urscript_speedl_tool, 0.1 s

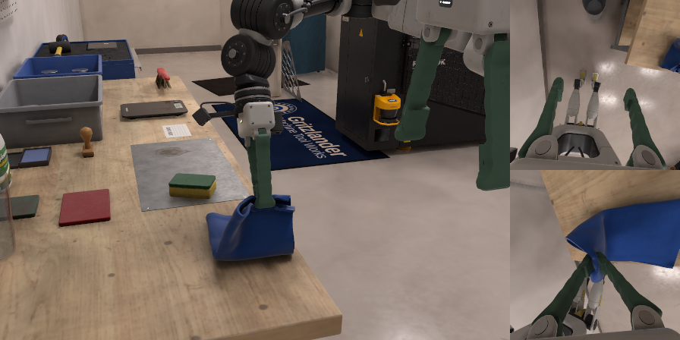R 13 381 802, 10 89 -45, -19 46 87, 4. L 189 175 482, 0 100 0, -27 0 96, 124. Camera 490, 0 37 93, 100 1 0

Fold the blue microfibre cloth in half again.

speedl(in_tool([-0.008, 0.153, -0.069, 0.17, 0.02, -0.01]), a=5) # right
rq_move(255) # right
speedl(in_tool([0.000, 0.001, 0.000, 0.00, 0.00, 0.00]), a=5) # left
rq_move(0) # left
